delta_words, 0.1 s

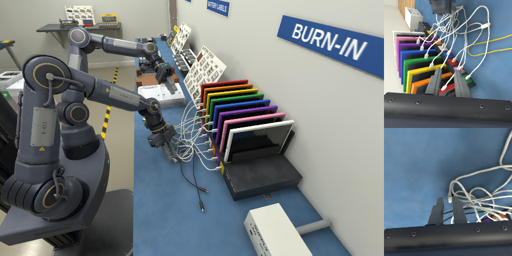R -81 573 508, 36 88 -30, 63 0 77, 16. L -84 408 777, 52 61 -60, -40 79 46, 24. Base. Camera 607, 1 64 77, 100 -1 0

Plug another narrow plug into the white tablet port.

R right 2 down 2 away 1 L right 0 tipaway 0
